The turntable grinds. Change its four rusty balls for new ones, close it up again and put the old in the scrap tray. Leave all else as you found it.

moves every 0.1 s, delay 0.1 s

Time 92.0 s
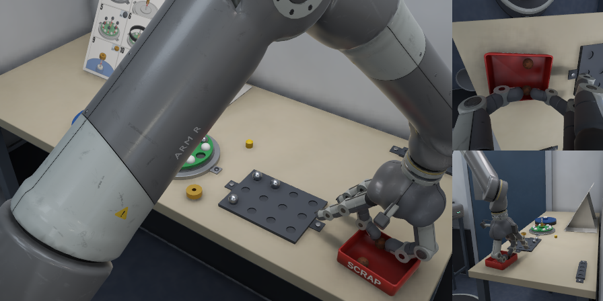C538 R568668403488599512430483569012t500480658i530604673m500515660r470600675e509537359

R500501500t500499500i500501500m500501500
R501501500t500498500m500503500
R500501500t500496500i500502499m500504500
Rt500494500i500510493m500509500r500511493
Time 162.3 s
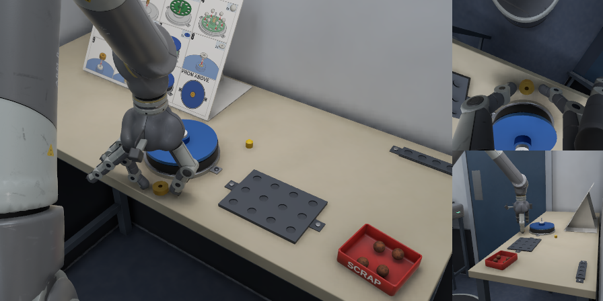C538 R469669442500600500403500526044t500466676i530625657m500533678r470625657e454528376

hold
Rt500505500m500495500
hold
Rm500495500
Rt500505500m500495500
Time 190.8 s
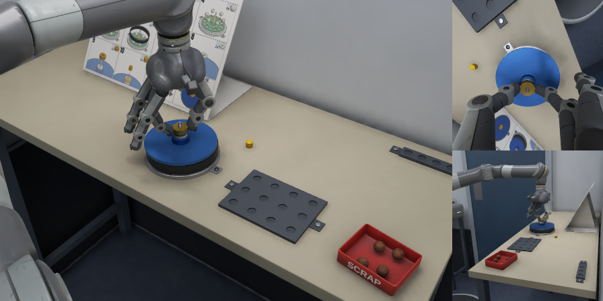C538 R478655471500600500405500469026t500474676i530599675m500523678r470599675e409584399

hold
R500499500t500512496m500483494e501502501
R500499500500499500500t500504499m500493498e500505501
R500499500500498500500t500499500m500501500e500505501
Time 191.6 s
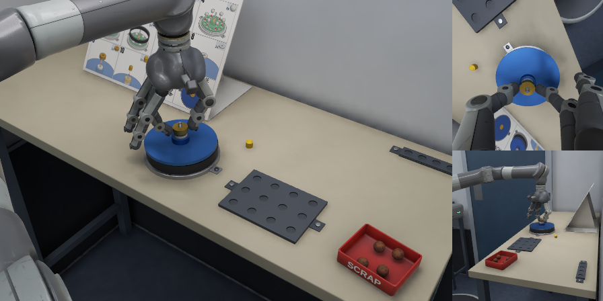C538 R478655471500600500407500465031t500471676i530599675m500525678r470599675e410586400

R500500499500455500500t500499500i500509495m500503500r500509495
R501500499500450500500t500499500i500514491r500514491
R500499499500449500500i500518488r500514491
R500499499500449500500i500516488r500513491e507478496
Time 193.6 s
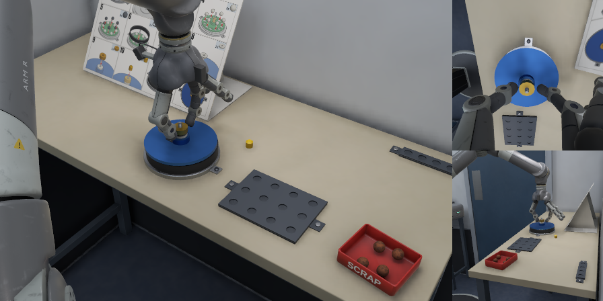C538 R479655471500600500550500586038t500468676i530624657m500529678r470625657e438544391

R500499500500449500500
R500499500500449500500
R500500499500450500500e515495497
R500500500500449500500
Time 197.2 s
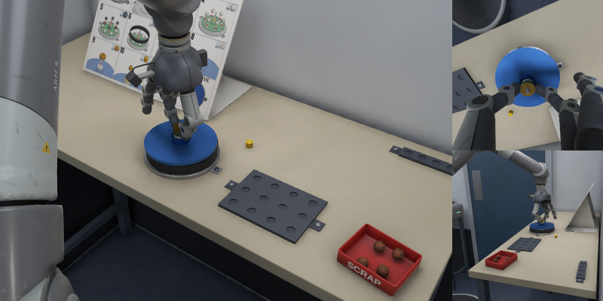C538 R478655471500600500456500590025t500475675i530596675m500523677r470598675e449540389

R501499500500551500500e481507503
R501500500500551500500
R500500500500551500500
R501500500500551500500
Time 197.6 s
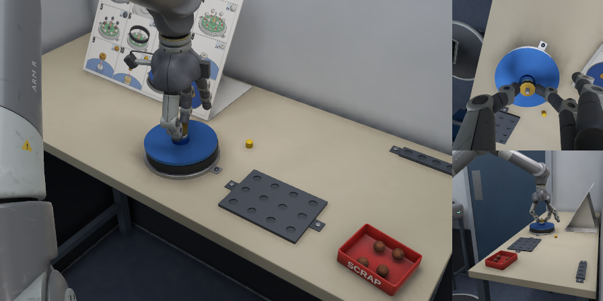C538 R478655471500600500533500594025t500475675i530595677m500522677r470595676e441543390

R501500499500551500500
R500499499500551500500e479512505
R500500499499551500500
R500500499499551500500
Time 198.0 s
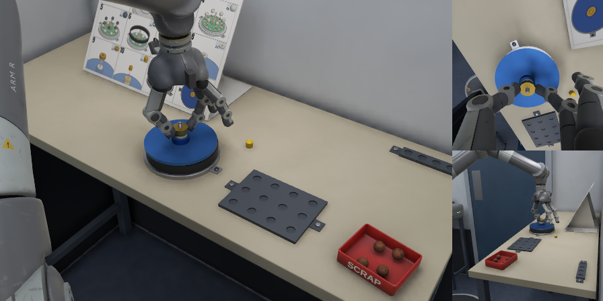C538 R478655471500600500591500542025t500475675i530595677m500523677r470595676e433547392

R500499499500551500500
R500499499500551500500
R500500499500551500500e482519505
R500499499500551500500
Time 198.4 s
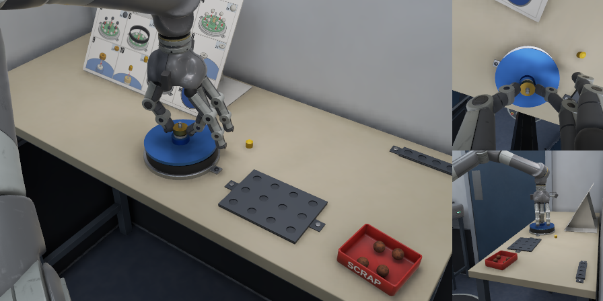C538 R478655471500600500593500464025t500475675i530595677m500522677r470595676e425553394

R500499499500551500500
R500500500500551500500
R500499500500551500500e486522505
R500499500500551500500
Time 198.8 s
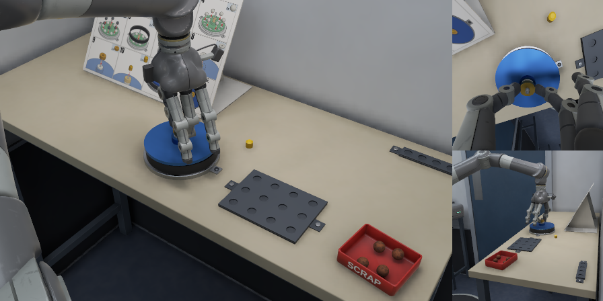C538 R478655471500600500540500408025t500475675i530595677m500523677r470595676e418562396

R500499500500551500500
R500499500500551500500
R500499500500552500500e491526505
R500499500500552500500
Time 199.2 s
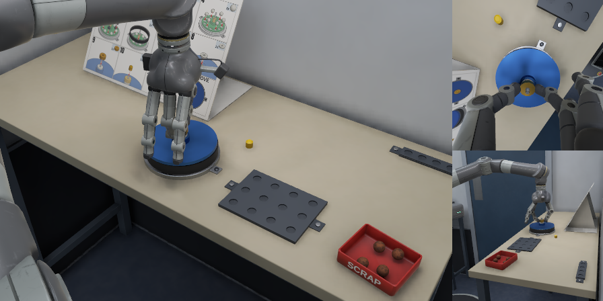C538 R478655471500600500462500407025t500475675i530595677m500523677r470595676e413572398

R500499500500551500500
R500499500500549500500
R502500498500538500500
R502500497500524500500
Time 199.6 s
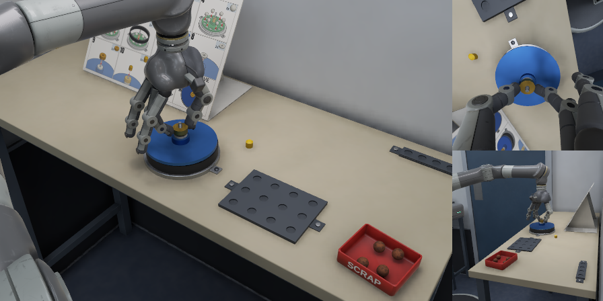C538 R478655472500600500409500458025t500474675i530595677m500522677r470595676e410583399

R501500499500512500500
hold
hold
Rt500515495m500479492
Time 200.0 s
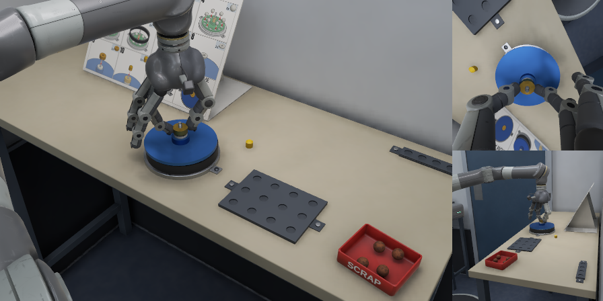C538 R478655472500600500404500472025t500474675i530595677m500522677r470595676e409586400

Rt500505499m500493498
R501499497t500499500m500501500e499503500
R501494498t500499500e499504500
R501489498e500501500
R501486499e501502501
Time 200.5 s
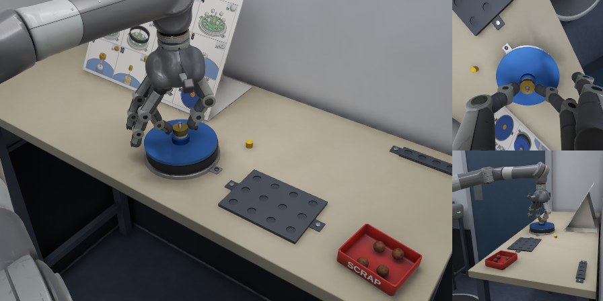C538 R478653471500600500404500472029t500472676i530595677m500524678r470595676e409587400

R501484500500498500500i500504498m500501500r500504498
R505480501500489500500i500516491r500515492
R511477501500478500500i500522486r500520488
R520486503500468501500i500521486r500519488
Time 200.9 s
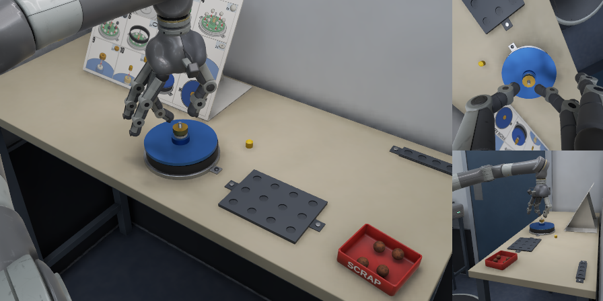C538 R479645472501600500408501461029t500472676i530604672m500524678r470604671e410584400

R527500505500460500500i500514490r500515489
R528508506500457500500i500509494
R524510505500457500500i500505496m500501500r500506495
R523511504501457500500
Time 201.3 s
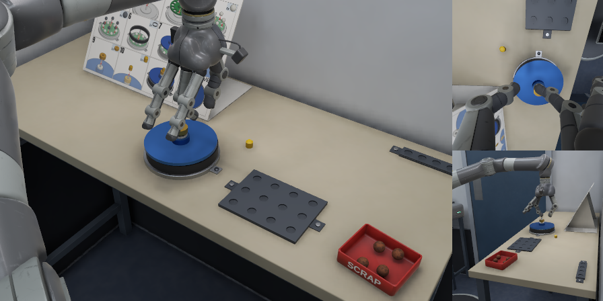C538 R491645474500600500447500415029t500472676i530623658m500525678r470622659e421574402

R523512504501457499500
R522512504501457499500r500501499
R522512504500458500500i500502498
R524512505500458500500
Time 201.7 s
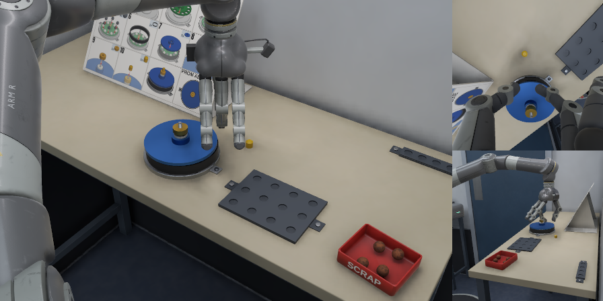C538 R500651475500600500512500401030t500472676i530623658m500525678r470624657e432569403

R526514505501458500500
R525516504501461500500
R523517504501467500500
R516516503501478500500
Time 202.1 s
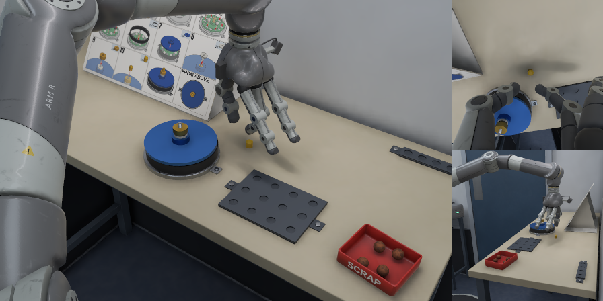C538 R512657477500600500567500426030t500472676i530623659m500526678r470624657e446568405

R508513502501490500500
R502507500501497499500
hold
hold
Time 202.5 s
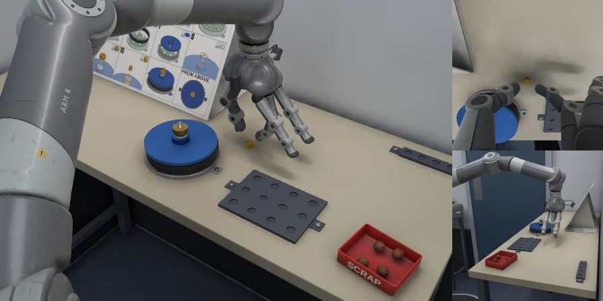C538 R515662478500600500578500438030t500472676i530623659m500526678r470624657e451570406

hold
R500506500
R500512500e499510504
R500515500
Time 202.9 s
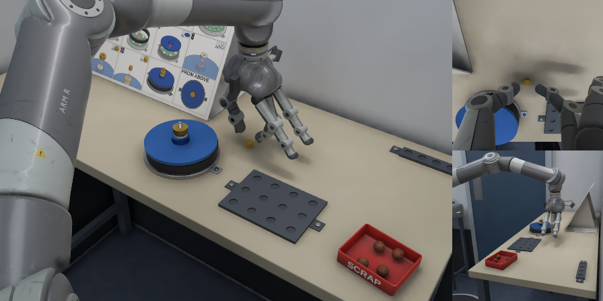C538 R515664478500600501578500437030t500472676i530623659m500526678r470624657e451570406

R500512500
R500509500
R500507500
hold
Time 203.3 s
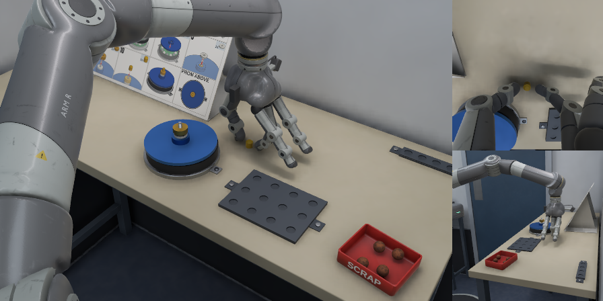C538 R515669478500600500578500437030t500472676i530623659m500526678r470624657e450574407

hold
Rt500499500
hold
Rt500503500i500502498m500497500
Rt500504500m500496500
hold
Rt500504500m500496500
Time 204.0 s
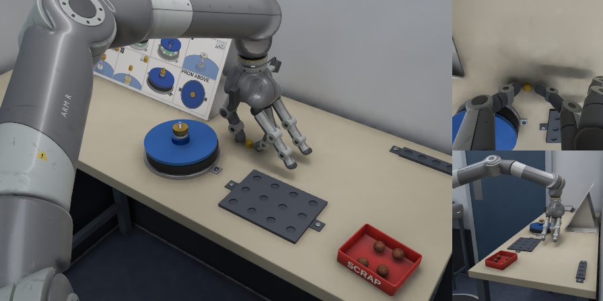C538 R515669478500600501578500437026t500474676i530622659m500523678r470624657e450574407

Rt500504500m500496500
Rt500504500m500496500
Rt500504500m500496500
Rt500504500m500496500
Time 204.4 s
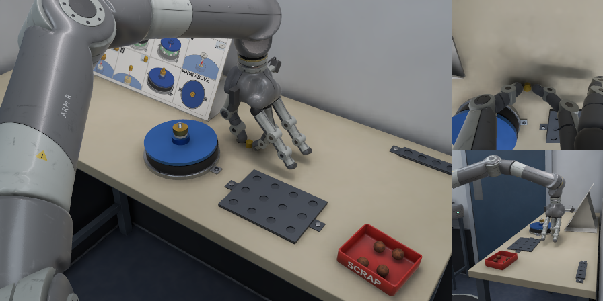C538 R515669478500600501578500437017t500479675i530622659m500519678r470624657e450574407

Rt500504500m500496500
Rt500501500m500498500
Rt500503498i500500499m500494497r500496503
Rt500506497i500496503m500489495r500493506
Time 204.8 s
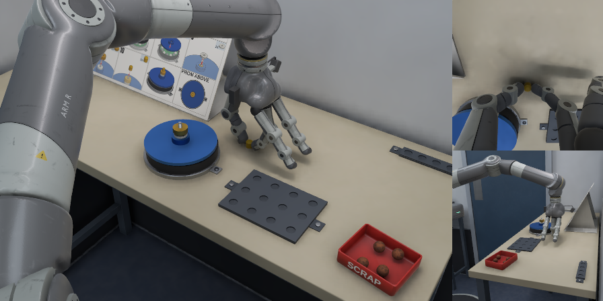C538 R515669478500600501578500437013t500481676i530622659m500517678r470624657e450574407

Ri500493506r500492506
Rt500507498i500494505r500492506
Ri500495503r500492506
Ri500495503r500492505
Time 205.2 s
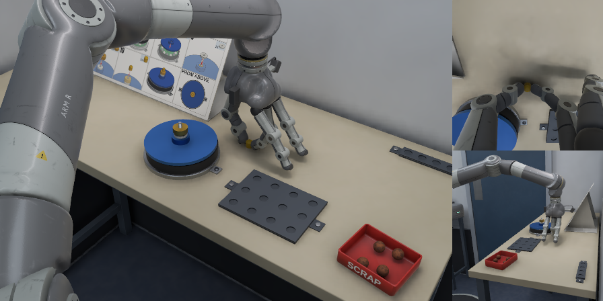C538 R515669478500600501578500437011t500481675i530613667m500516677r470615664e450574407

Rr500492505
Ri500501499r500492505
R501496500r500492504
R501492500r500492504
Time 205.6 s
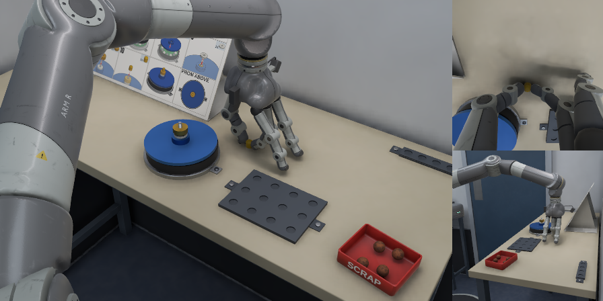C538 R515669478500600500578500437011t500481675i530603673m500516677r470605671e450574407

R500490500r500493504
R500489499
R500488499499500500500r500496503
R500488500
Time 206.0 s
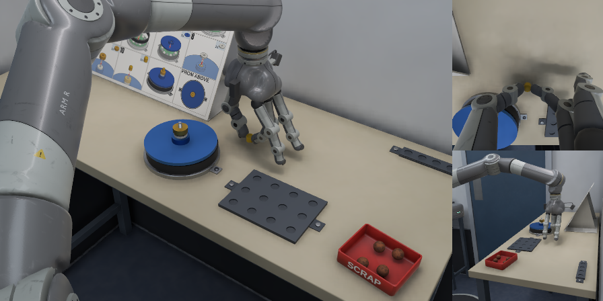C538 R515665478500600500578500437011t500481675i530602674m500516677r470598675e450572407

R500492500
hold
R500500500
hold
R499499500
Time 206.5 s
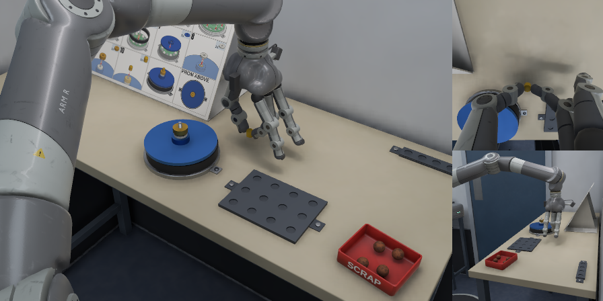C538 R515662478500600500578500437011t500481675i530602674m500516677r470595676e451571406

R491495498
R482490496
R473486494
R468482493
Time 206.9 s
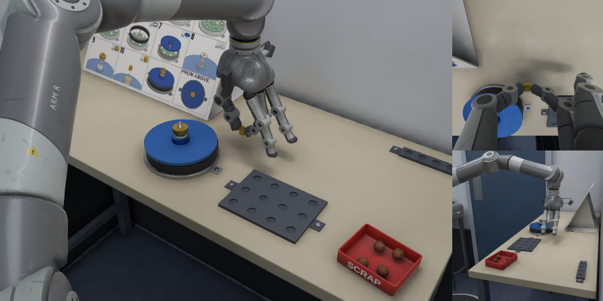C538 R509659477500600500578500437011t500481675i530602674m500516677r470595676e447568405

R464480492
R461479492
R462480492e470484485
R464482492e473487486
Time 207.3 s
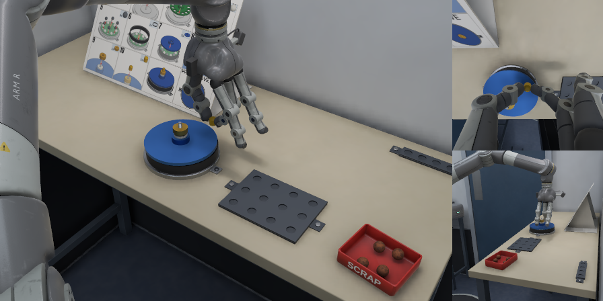C538 R493650474500600501578500437011t500481675i530602674m500516677r470595676e434559399

R468486493
R474491495
R484499497
R492504498
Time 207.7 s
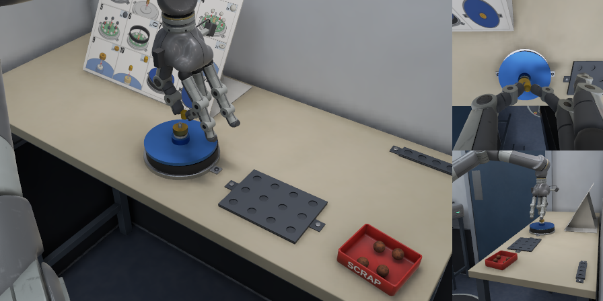C538 R480645471500600500578500437011t500481675i530602674m500516677r470595676e424554393

R497504499
hold
R500500500
hold
R500500500
hold
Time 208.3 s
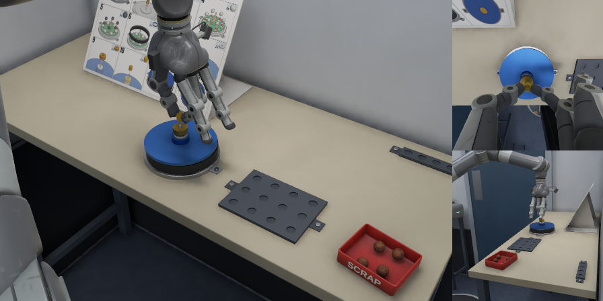C538 R479646471500600500578500437011t500481675i530602674m500516677r470595676e422554393

hold
R499501500
R499503500
R499504500
R500503500
R500503500
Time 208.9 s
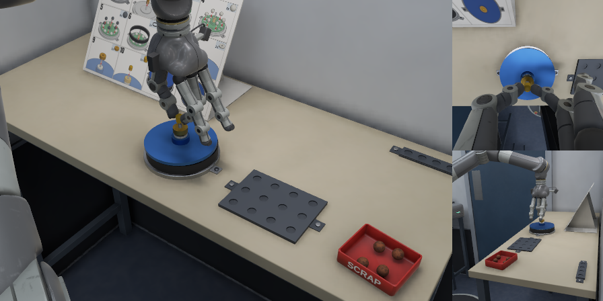C538 R478648471500600500578500437011t500481675i530602674m500516677r470595676e422555393

R500504500
R500504500
R500503499
hold
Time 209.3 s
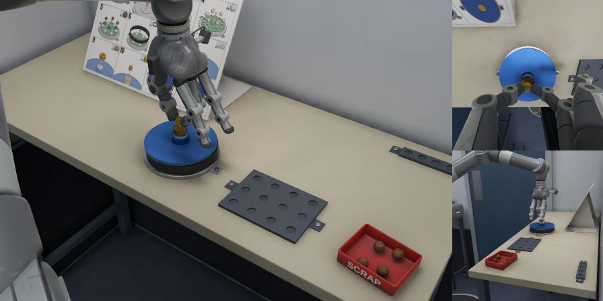C538 R478649471500600500578500437011t500481675i530602674m500516677r470595676e422555394

R500501500
hold
Rt500507497m500491497r500499500
Rt500509496i500506496m500489496r500500499
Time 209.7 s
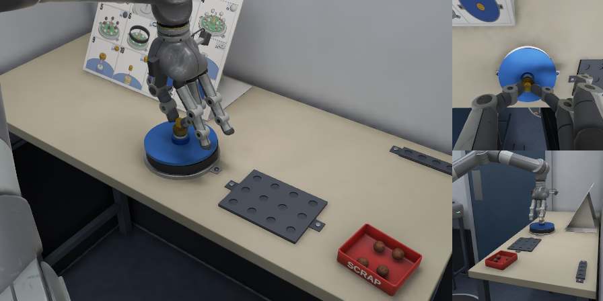C538 R478650471500600500578500437011t500481675i530602674m500516677r470595676e422555394

R500501500t500514494m500482492r500501499
R500503500t500514494m500480491
R501504500m500479491r500501500
R501505500r500499500
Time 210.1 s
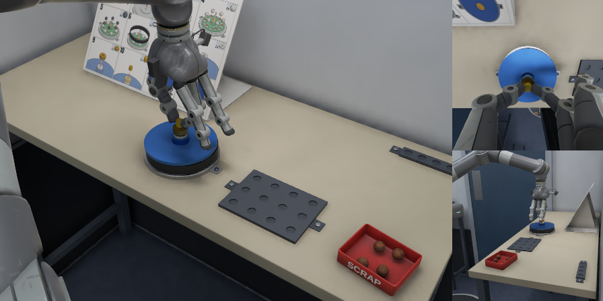C538 R478650471500600500578500437010t500483675i530603673m500516677r470595676e422556394

R500506500
R500506499
hold
hold
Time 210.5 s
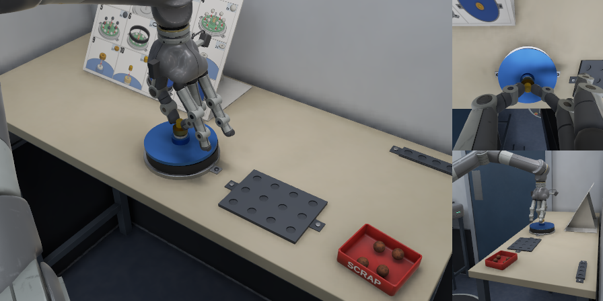C538 R478651471500600500578500437010t500483674i530604673m500516677r470594676e422556394

hold
R500502500
R500499500
R500497500
R500497500
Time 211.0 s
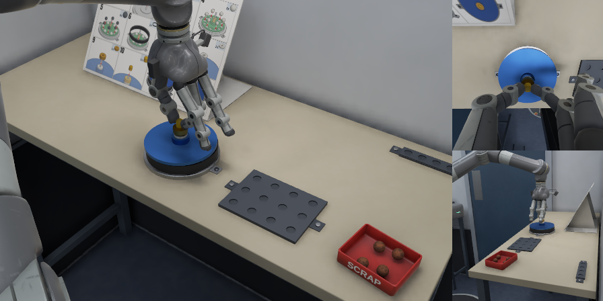C538 R478650471500600500578500437010t500483675i530604673m500516677r470594676e422556394

R501497500
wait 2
R500498500t500507497i500502499m500489496
R500499500t500501500i500501500m500499500
Rt500498500m500501500
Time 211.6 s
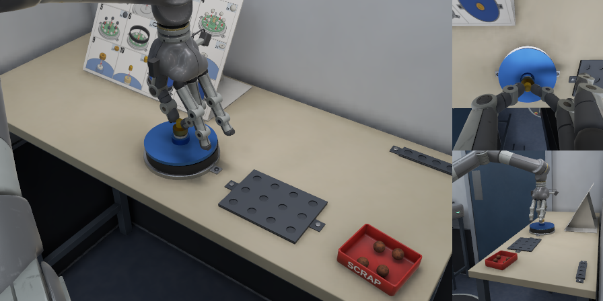C538 R478650471500600500578500437011t500482675i530604673m500516678r470594676e422556394

R500499499t500497500m500502500
R500494498t500496499i500499501m500503499
R499487497t500492500i500506496m500508499r500509496
R497481493t500484501i500513491m500517500r500519490
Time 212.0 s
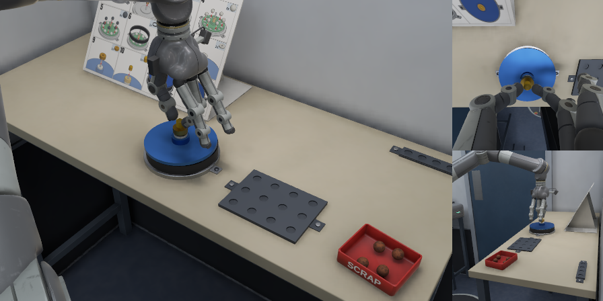C538 R478648471500600500578500437017t500479675i530604673m500519677r470595676e422555393

R495476488t500477501i500511492m500523501r500518490
R493471481t500472501i500510492m500527501r500516490e490480481
R490467475t500470500i500509492m500527500r500513491e487476475
R488465470t500470500i500509493m500528500r500510492e488472470
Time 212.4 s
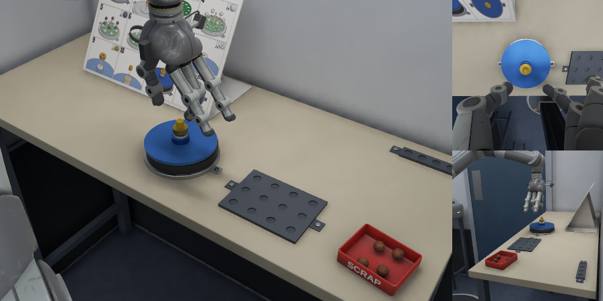C538 R476637464500600501578500437069t500454676i530617664m500546679r470617664e419547387

R487465469t500470499i500506495m500527499e490472468
R488468471t500470499m500527499r500503497e492475469
R490473474t500478500i500501499m500523499e494480473
R492479480t500488501r500504496
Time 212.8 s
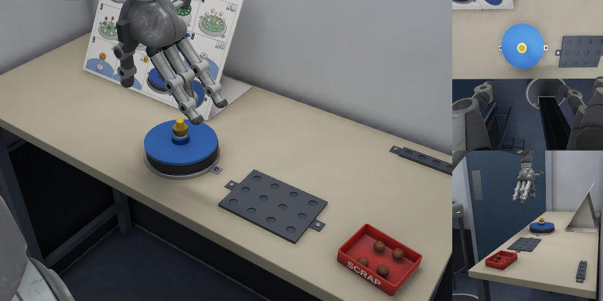C538 R470622451500600501578501437140t500418676i530624658m500581678r470622660e414535373

R494485486
R497492493t500496499
hold
hold
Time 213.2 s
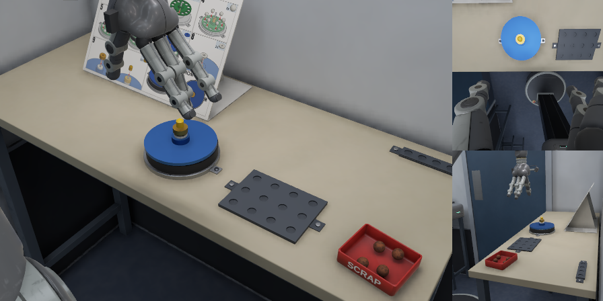C538 R468616446500600501578500437153t500410677i530624657m500591678r470622660e413530365

hold
hold
hold
hold
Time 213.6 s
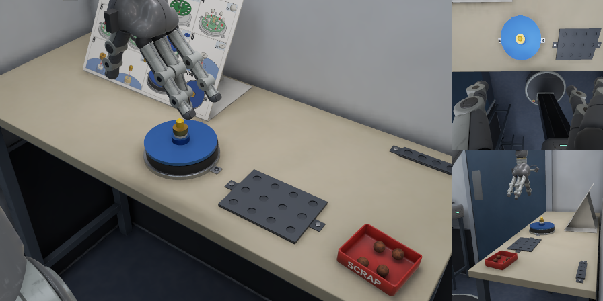C538 R468617446500600500578500437153t500408676i530624657m500591678r470622660e413530366

hold
hold
hold
hold
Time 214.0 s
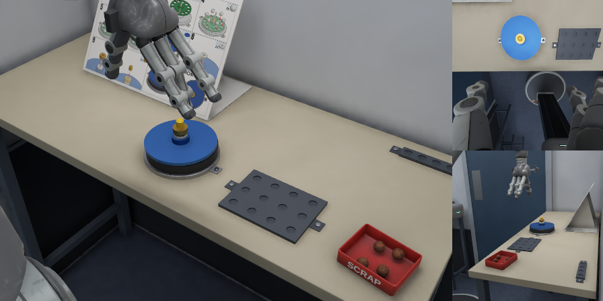C538 R468617446500600500578500437153t500408676i530624657m500591678r470622660e413530366

done
